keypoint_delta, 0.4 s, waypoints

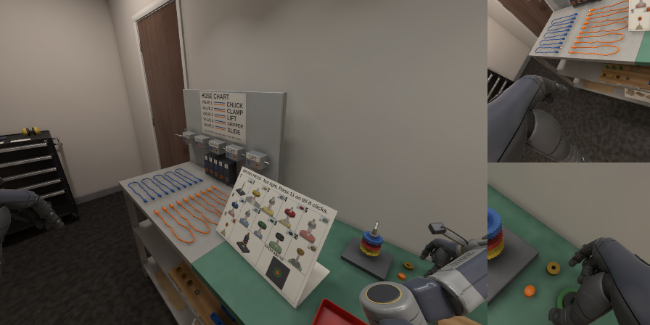R 564 521 453, -22 97 14, 54 0 84, 47, tips 15 5 124, 15 89 125, 6 44 74, -10 40 66, -21 39 59. L -376 262 269, 0 100 0, 9 0 -100, 96, tips 15 12 123, 21 -106 124, 4 -106 125, -13 -107 122, -28 -104 102. Base. Camera 594, 0 37 93, 100 0 0

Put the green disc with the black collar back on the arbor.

R527513479499500496504500503t499499500i500500500m500500500r500500500l500500500 L500500500501500500501500500
